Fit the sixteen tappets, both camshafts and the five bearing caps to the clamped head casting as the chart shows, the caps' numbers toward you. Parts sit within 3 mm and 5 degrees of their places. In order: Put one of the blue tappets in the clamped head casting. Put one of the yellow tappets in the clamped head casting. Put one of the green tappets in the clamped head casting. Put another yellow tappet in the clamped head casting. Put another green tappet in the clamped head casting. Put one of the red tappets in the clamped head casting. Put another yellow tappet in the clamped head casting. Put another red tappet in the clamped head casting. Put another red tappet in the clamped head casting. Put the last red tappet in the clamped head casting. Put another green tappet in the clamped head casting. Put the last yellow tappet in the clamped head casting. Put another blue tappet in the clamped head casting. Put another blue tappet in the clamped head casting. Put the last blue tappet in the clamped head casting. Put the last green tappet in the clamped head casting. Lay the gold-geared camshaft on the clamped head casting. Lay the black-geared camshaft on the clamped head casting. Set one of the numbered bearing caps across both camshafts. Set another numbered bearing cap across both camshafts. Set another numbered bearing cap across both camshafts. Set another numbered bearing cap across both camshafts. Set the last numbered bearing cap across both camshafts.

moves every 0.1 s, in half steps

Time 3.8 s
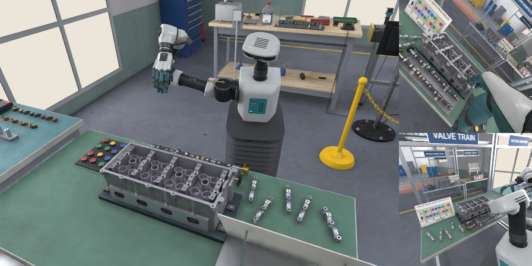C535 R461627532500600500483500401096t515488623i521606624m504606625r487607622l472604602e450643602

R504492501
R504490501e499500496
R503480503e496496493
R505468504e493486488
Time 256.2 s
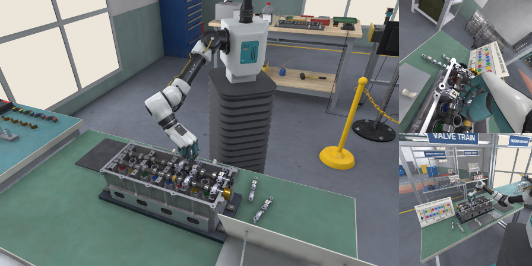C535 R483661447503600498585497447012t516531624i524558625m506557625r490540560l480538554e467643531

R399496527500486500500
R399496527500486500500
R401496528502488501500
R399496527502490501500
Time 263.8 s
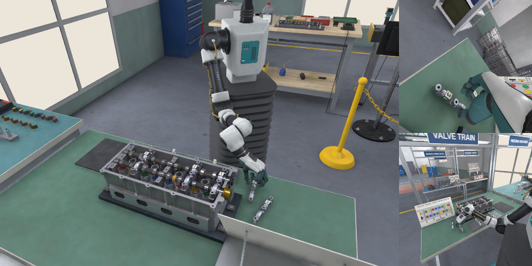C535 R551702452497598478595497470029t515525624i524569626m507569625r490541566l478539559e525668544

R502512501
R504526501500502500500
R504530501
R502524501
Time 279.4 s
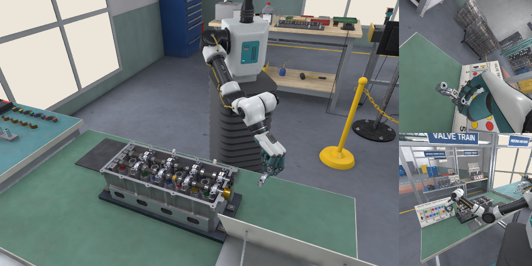C535 R557661426488597481578497437011t515532625i525558626m506558625r491540559l480538554e537645520

B497494481
B495488464
B493484453
B493484453
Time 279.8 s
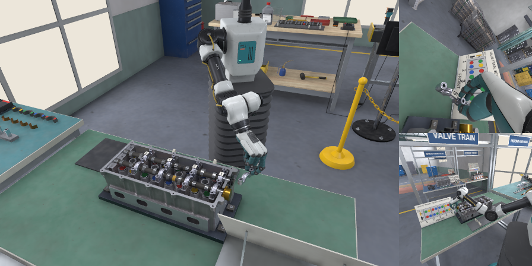C535 R537661427486597482572497430011t515532625i525558626m506558625r491540559l480538554e525645523

B495488464
B497494482
hold
R513496499
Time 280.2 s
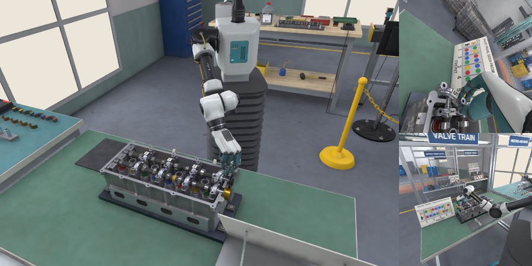C535 R521661430486598483567497426011t515532625i525558626m506558625r491540559l480538554e517644526

hold
hold
hold
hold
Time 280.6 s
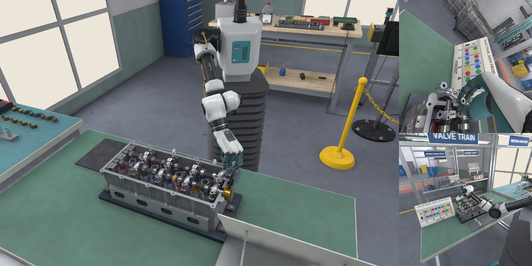C535 R522661430486597483567497426011t515532625i525558626m506558625r491540559l480538554e517645526

hold
hold
hold
hold
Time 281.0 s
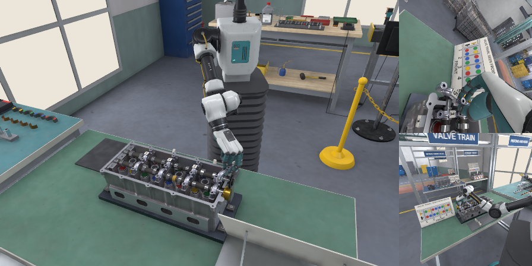C535 R522661430485597483567497426011t515532625i525558626m506558625r491540559l480538554e517645526

R478496510
R453496520500498500500
R425498529500494500500
R409498536500492500500
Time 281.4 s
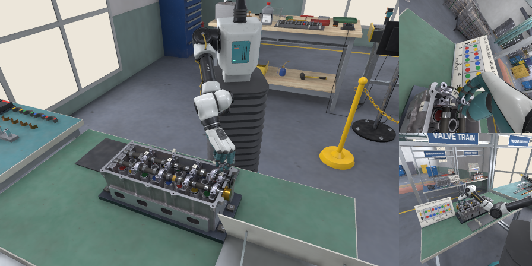C535 R513661433486597483568497427011t515532625i525558626m506559625r491540559l480538554e511648527

R397496539500488500500
R395496539500486500500
R395496539500484500500
R397496539500486500500
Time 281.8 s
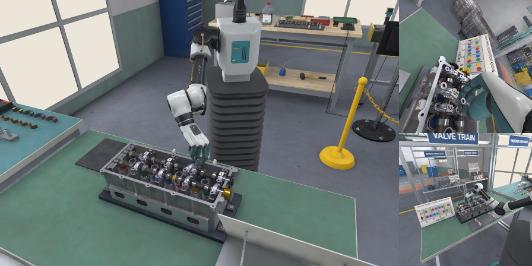C535 R491661441487597481575497434011t515532625i525558626m506559625r491540559l480538554e490652532

R397496541502486501500
R395496539502486501500
R395496539500484500500
R395496539501484498500
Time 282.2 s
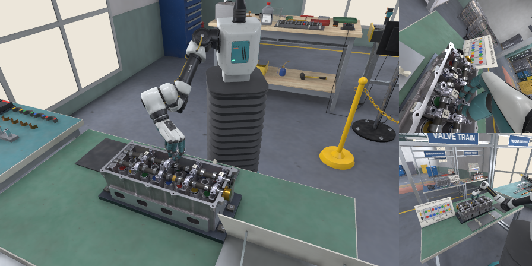C535 R469661449489597480581497442011t515532625i525558626m506559625r491540559l480538554e466650539

R395496539501486498500
R395496539500486500500
R395496539500484500500
R395496539500484500500
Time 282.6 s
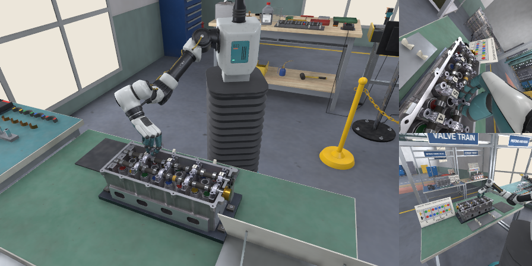C535 R447661457492598479587497451011t515532625i525558626m506559625r491540559l480538554e448641547

R395496541500486500500
R397496539500488500500
R400498538500490500500
R409506536500494500500
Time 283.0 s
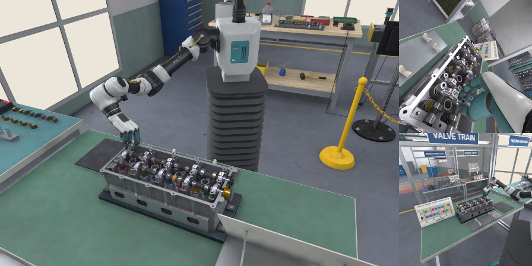C535 R425661465494597478591496460011t515532625i525558626m506559625r491540559l480538554e439632551

R434520527
R466532517
R490522507
hold
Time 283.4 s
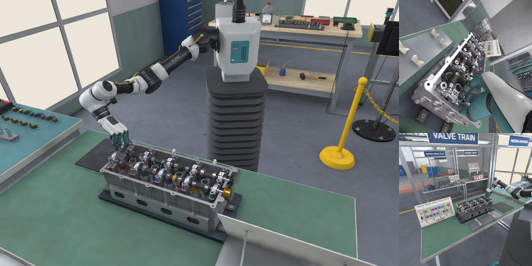C535 R415667468495598479592496460011t515532625i525558626m506559625r491540559l480538554e437630551

hold
R505496504
hold
hold
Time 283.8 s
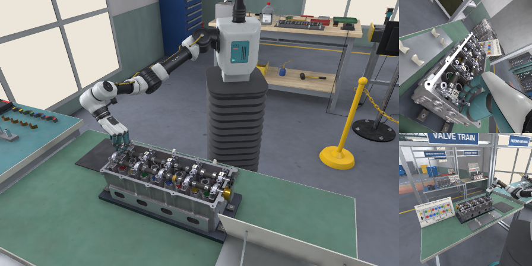C535 R415667468495598479592496460011t515532625i525558626m506559625r491540559l480538554e437630551

hold
hold
R503494503
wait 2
R504498501
R506502500501502498500
R506504500
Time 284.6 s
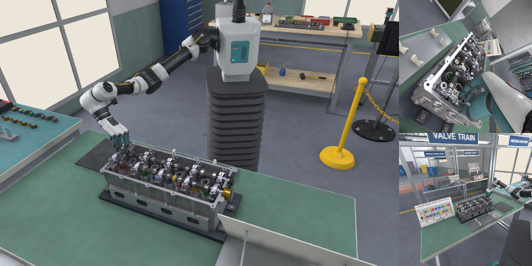C535 R416668468495598479591496460011t515532625i525558626m506559625r491540559l480538554e438630551

R504506501
R501506502
R503508505
R503506505
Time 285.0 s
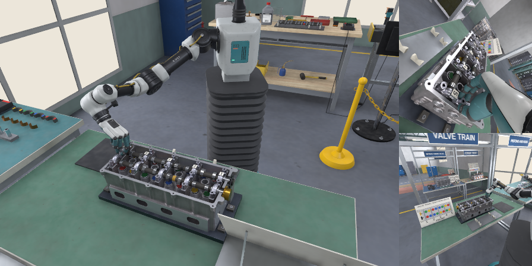C535 R416670468495598479591496460011t515532625i525558626m506558625r491540559l480538554e438630550

R503504503
R503500503
hold
Rl500499501
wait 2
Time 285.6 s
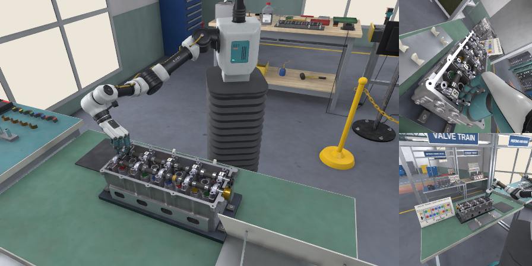C535 R416671468495598479591496460011t515532624i525558626m506559625r491540559l479537554e438631550

Rt501507498i499497499m500497499
Rt500499500i500499500m500499500l500501500
Rt500498500i500502500m500502500
R501500502t500496500i500504500m500504500
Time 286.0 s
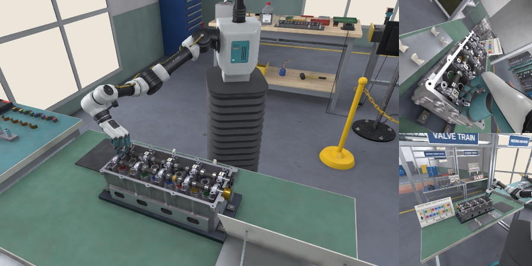C535 R416671468495598479591496460014t515531624i525560626m507561626r491540559l479538554e438631550

Rt500490500i500512499m500510499r500500502l500500501
R501494502t500489500i499511499r500500504l500500502
R503468505t501489500i499506499r500500504
R505436505t500499500m500501500r500500504l501500502
